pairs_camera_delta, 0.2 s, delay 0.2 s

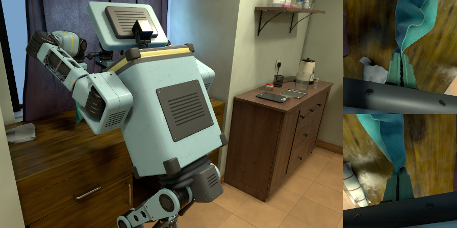R -388 -203 1540, -16 87 46, -71 -42 56, 2. L -501 -165 1427, -16 87 46, 71 43 -56, 2. Base. Camera 1399, 4 -93 -36

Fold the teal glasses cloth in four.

R: rotation rx=+0.0 ry=-0.1 rz=+0.0 grip=-2 | L: position x=-2 y=+1 z=-2 grip=+3 | base forward=+0 left=+0 turn_left=+0.0
